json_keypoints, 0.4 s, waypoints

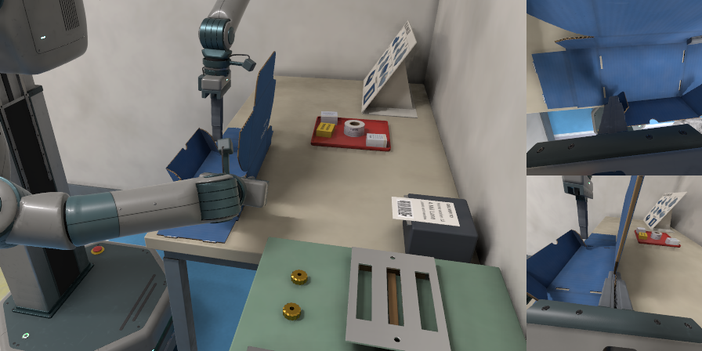R 595 -108 822, -3 91 -41, 100 1 -5, 3. L 466 79 839, -3 -9 -100, 8 -99 8, 0. Base. Camera 805 -909 1313, -19 85 -50, 98 21 -1
{"right": {"points": [598.8, -217.4, 871.9, 583.7, -108.3, 823.0, 606.3, -108.1, 821.8]}, "left": {"points": [469.8, 88.9, 958.4, 466.9, 68.7, 839.7, 465.2, 88.6, 838.0]}, "base": [0.0, 0.0, 0.000]}

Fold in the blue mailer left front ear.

{"right": {"points": [598.8, -217.0, 870.8, 584.7, -108.2, 821.2, 605.2, -108.0, 820.0]}, "left": {"points": [468.9, 89.3, 958.0, 466.2, 69.0, 839.3, 464.5, 88.9, 837.7]}, "base": [-0.1, -0.1, -0.001]}
